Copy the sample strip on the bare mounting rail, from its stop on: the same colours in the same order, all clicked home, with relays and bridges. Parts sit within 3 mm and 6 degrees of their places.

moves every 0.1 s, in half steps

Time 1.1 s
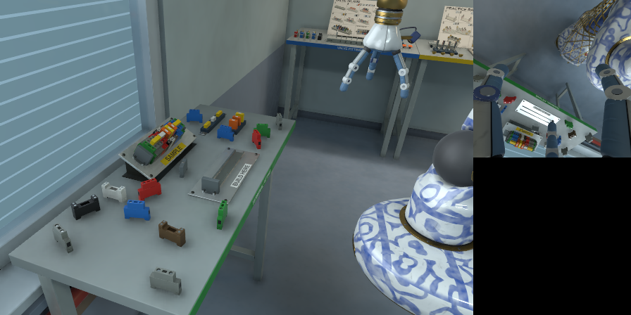C530 R588569472500600500478500402142t500418647i571541647m429541647e645506414

hold
R493492491500508500500t500506500i495497500m505497500
R482482476500520500500t500512500i490494500m510494500
R465482454500536500500t500511500i490495500m510495500
R449492432500554500500t500509499i491495499m509495499
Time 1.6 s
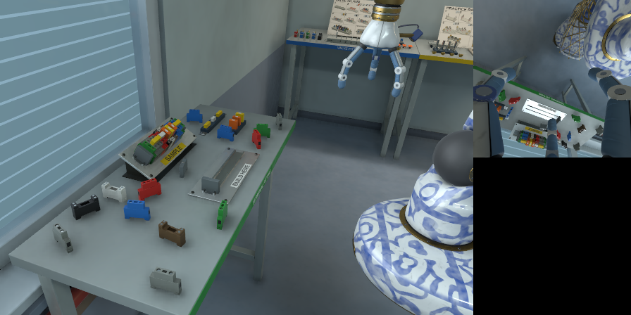C530 R582566464500600501458501409123t500430647i560535647m440535647e644505411

R440498419498564500500t500506500i491495500m509495500
R439500415498566500500t500505500i491494500m509494500
R437500415498566500500t500506500i490494500m510494500
R437500415498568502500t500507500i490494500m510494500
R437504415498568502500t500508500i491495500m509495500
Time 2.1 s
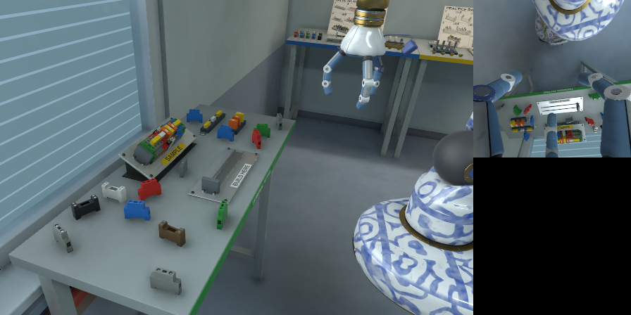C530 R565566441501600502412501453094t500440647i546526647m454526647e638503404

R439510415498566502500t500508500i496498500m504498500
R442528419498562502500t500508500i497499500m503499500
R448550426496558502500t500497500i498499500m502499500
R454572439496550502500t500501500i492495499m508495499
R465588452498538502500i499500500m501500500
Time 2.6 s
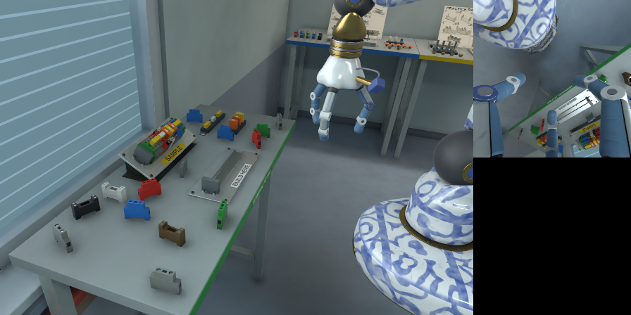C530 R551579421501600501400501504080t500446647i539522646m461522646e629500402

R476596463500528502500t500505500
R483602474500520502500t500505500i503502500m497502500
R488606483498514502500
R493606489498508502500i501500500m499500500
R499594494500504502500
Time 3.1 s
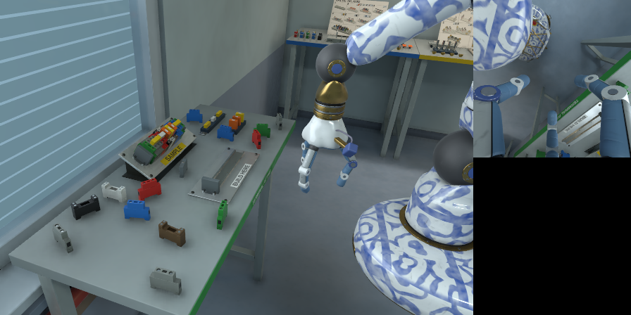C530 R547608415501600500402501519080t500452647i541524647m459524647e614499403

R500576496
R500548498
R500520500
R502504500500500502500
hold
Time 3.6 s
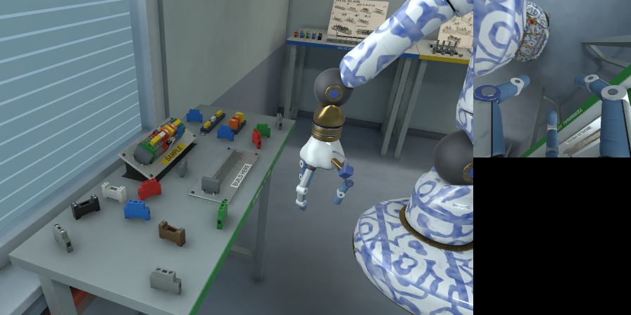C530 R547617415500600500402500520080t500452647i542524647m458524647e606500404

hold
B503501500
B509503500
B517505500
B526507500
